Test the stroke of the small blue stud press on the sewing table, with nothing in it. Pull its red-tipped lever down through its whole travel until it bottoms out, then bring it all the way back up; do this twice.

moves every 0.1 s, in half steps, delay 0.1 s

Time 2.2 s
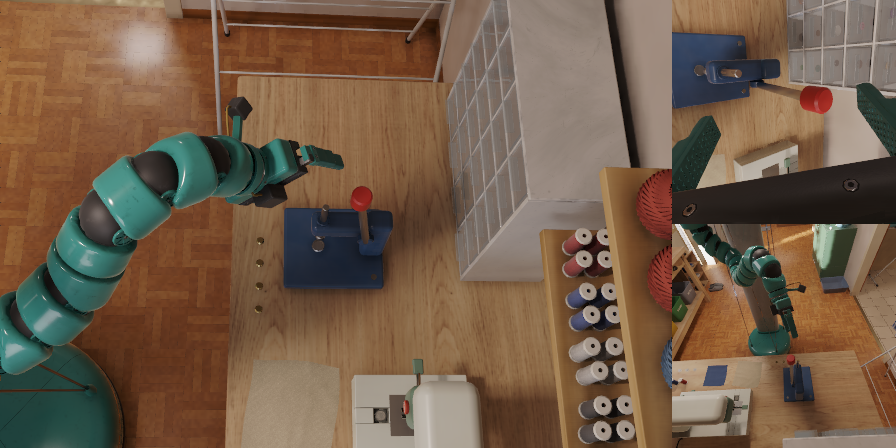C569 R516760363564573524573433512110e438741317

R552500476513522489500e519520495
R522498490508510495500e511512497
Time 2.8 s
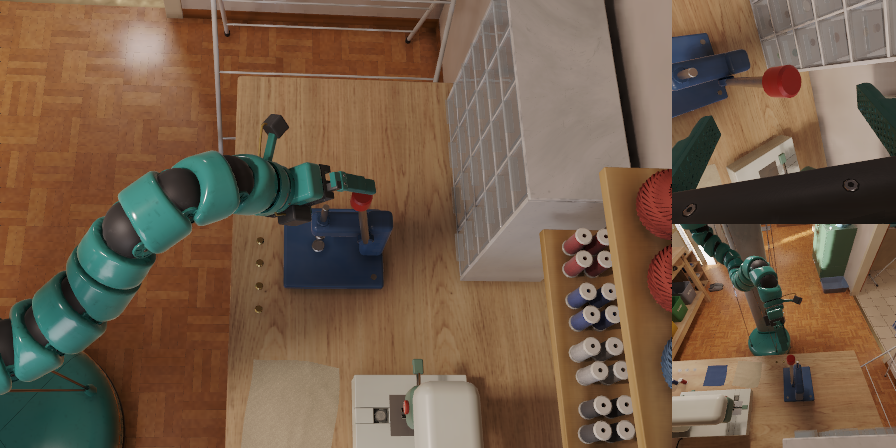C569 R523761360569569521571429500110e441743316

R513520510
R526542516500500500500
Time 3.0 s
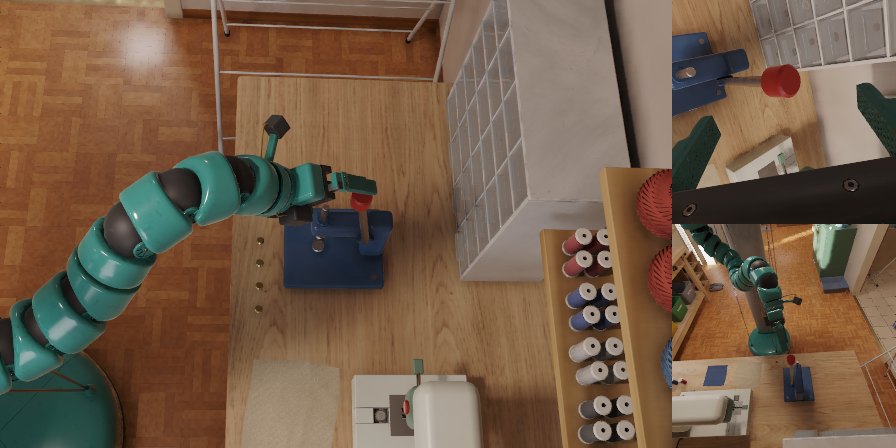C569 R524762361569569521571429501110e441743318

R538560518
R542562519501500498460
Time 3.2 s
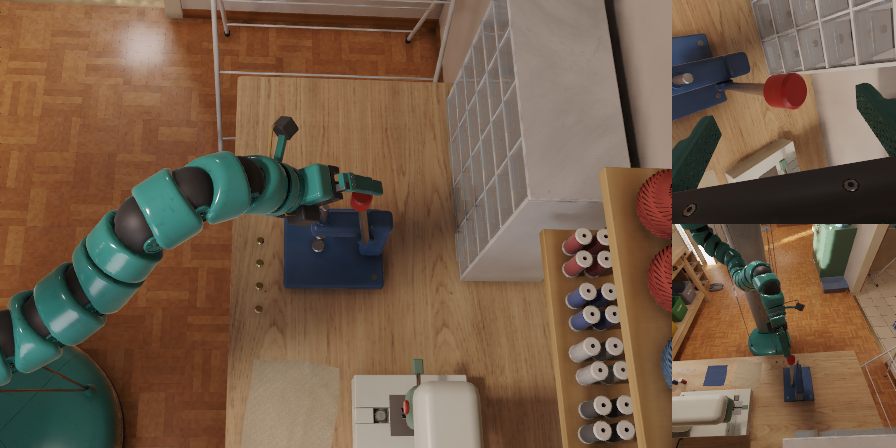C569 R529768362569570521571430500087e442744320

R533552515501500498474
R523534509
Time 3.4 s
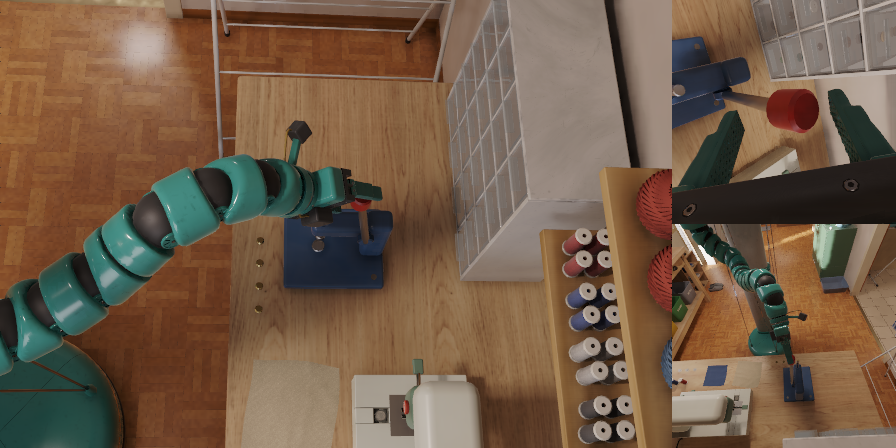C569 R533774364569569521571430500061e443745323

R510516506
hold
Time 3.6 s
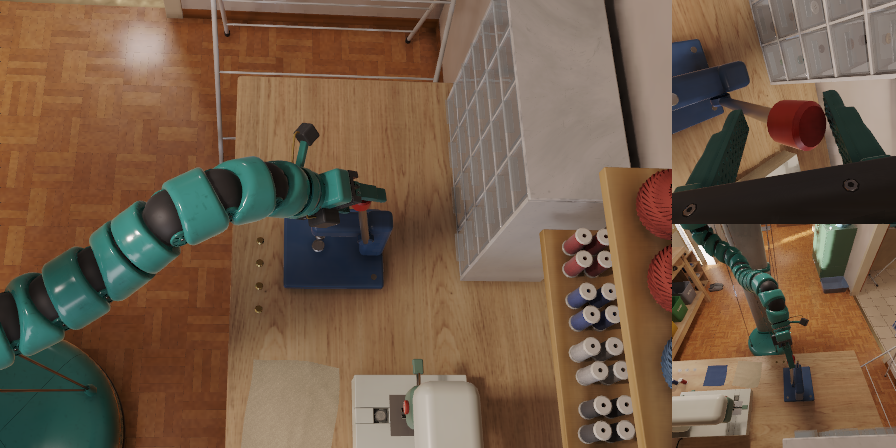C569 R534776365569569521571429500061e443745324

hold
hold
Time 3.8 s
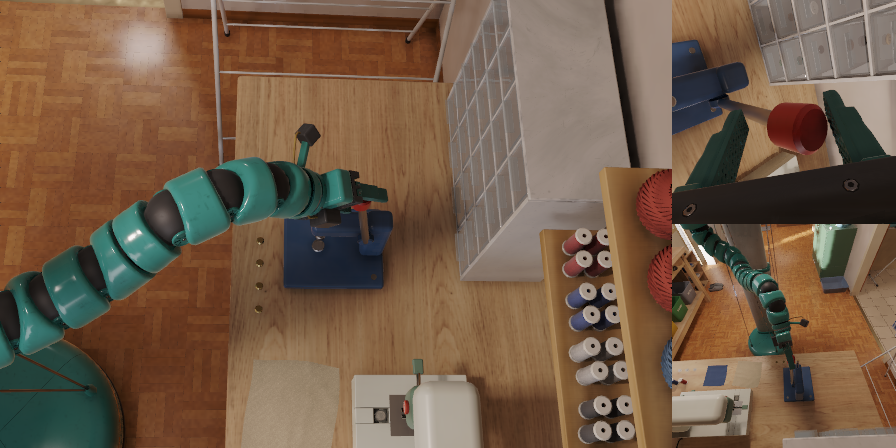C569 R535776365569569521570429500061e443745324

R473508498500500496500e477522491
R453510497500500488500e463550473
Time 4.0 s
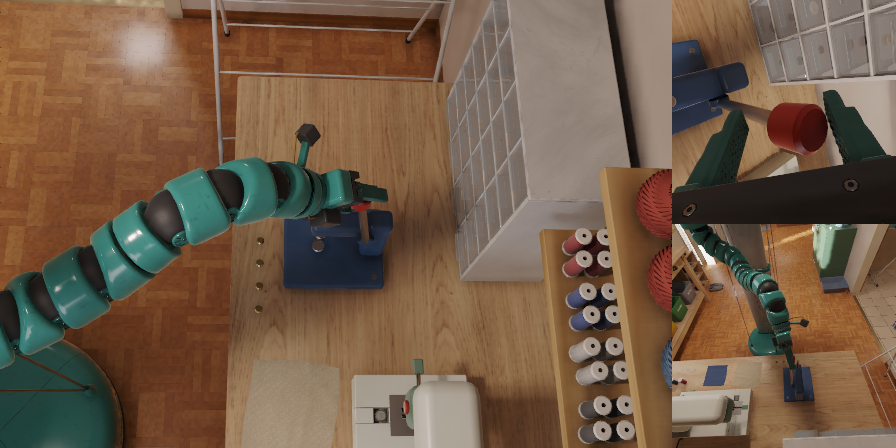C569 R533777365570568521570428500061e441746323

R438516497499500486500
R440518499499500486500
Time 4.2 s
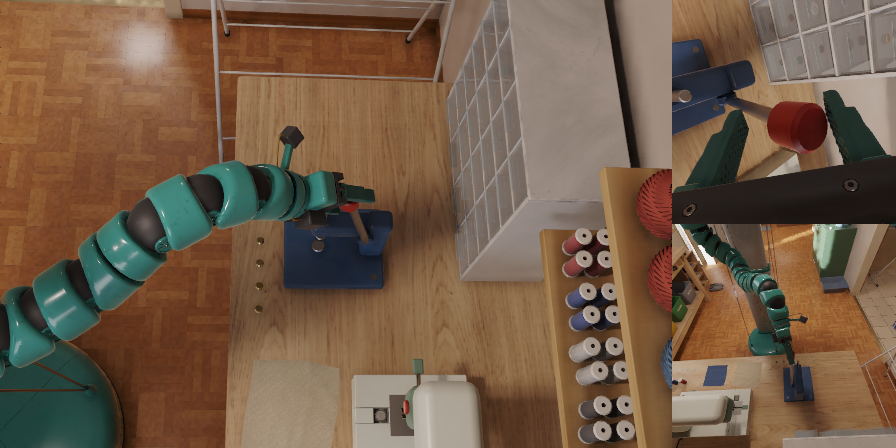C569 R529777365573565521566425500061e439750321

R439524500499500486500
R436532501499500486500
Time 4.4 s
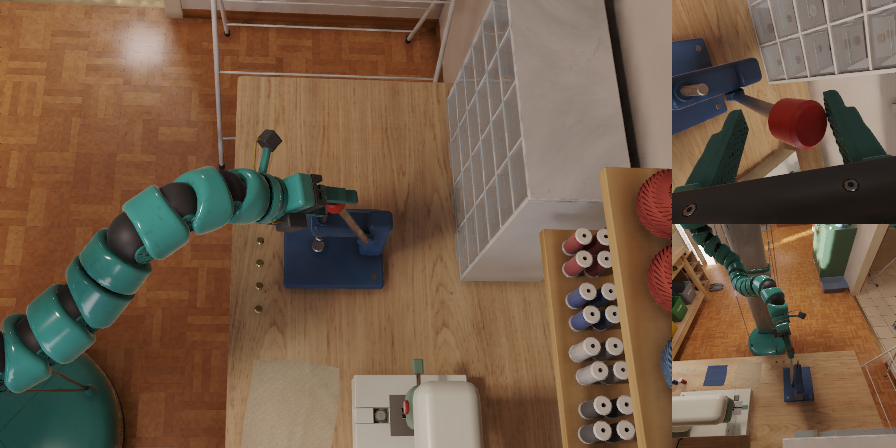C569 R521779364578559521560420500061e435760313

R428546503500500484500
R422556504499500483500
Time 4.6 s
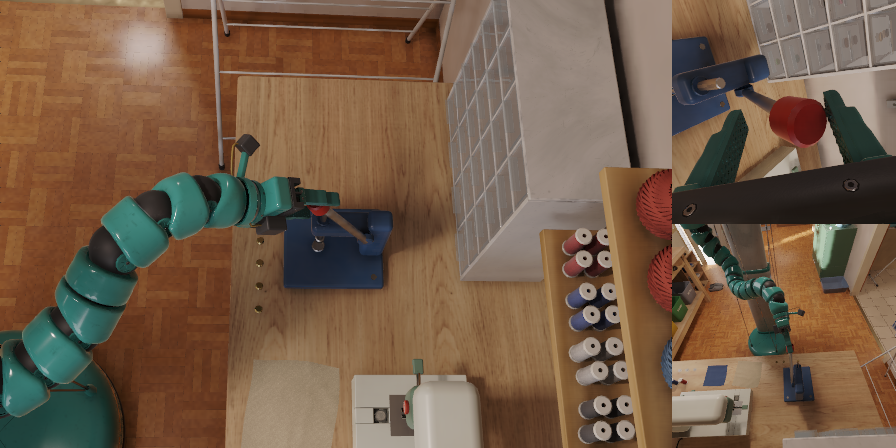C569 R516781364581555521556417500062e433763311

R423570503500500481500
R429580501501500479500e449600472
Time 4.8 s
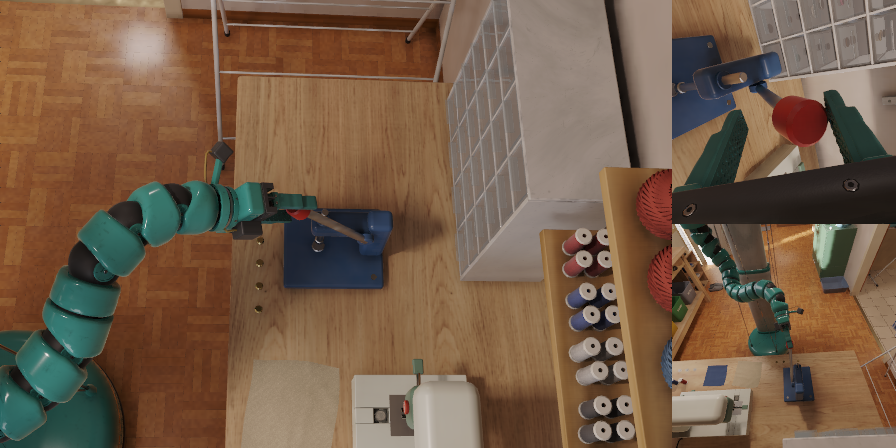C569 R508787364585549521550413500062e430770306

R440584499500500481500
R454582498499500483500e451584484
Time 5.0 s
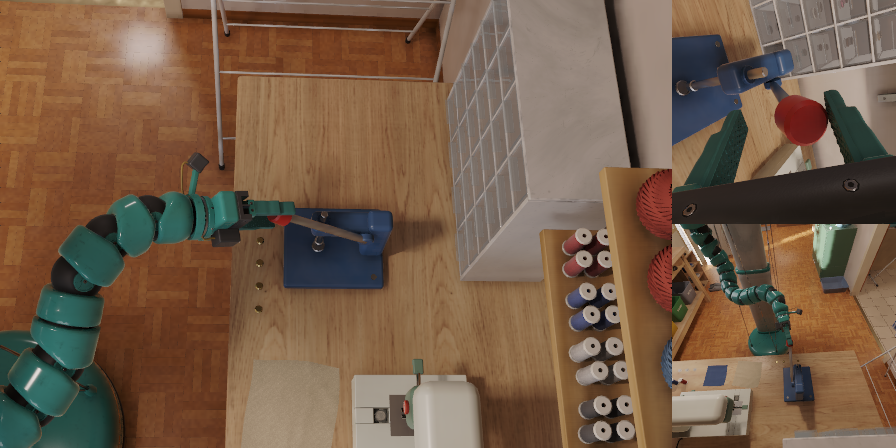C569 R500796364589539521540409499062e422785301

R469576497499500486500e453576492
R476570497500500488500e453572497
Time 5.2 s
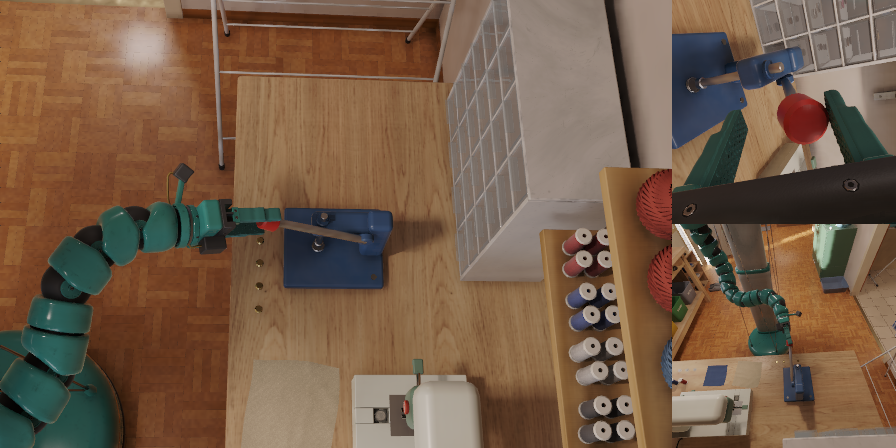C569 R497801364591534521535406500063e420788301

R484562500498500492500e458560503
R487554499499500495500e466548502
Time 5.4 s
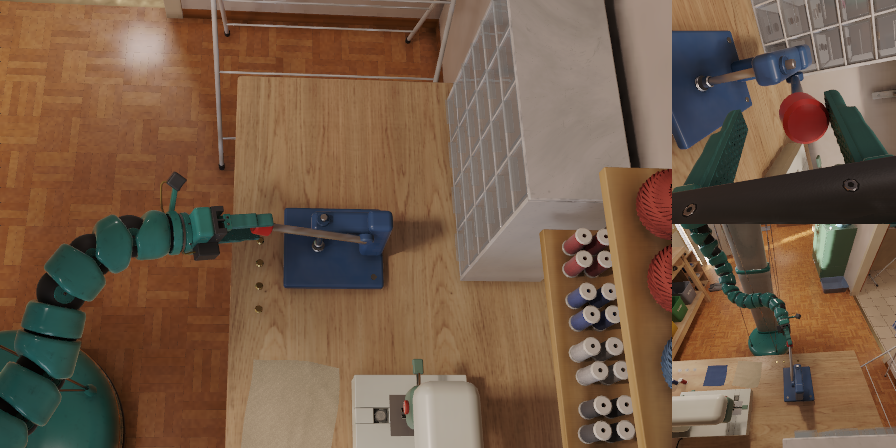C569 R495808364593529521530405500063e413798301

R490546501500500496500e473536502
R492540502499500497500e477526503
